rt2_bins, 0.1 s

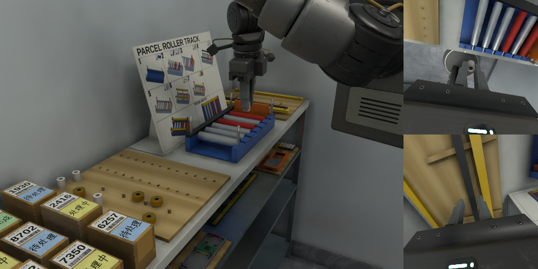R 649 -220 893, 0 0 -100, -24 97 0, 30. L 366 154 985, 3 -10 -99, 29 -95 11, 16. Camera -162 825 1247, 66 -64 -38, -70 -72 0

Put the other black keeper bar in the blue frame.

0 128 128 124 128 128 128 186 128 128 128 128 128 128 236
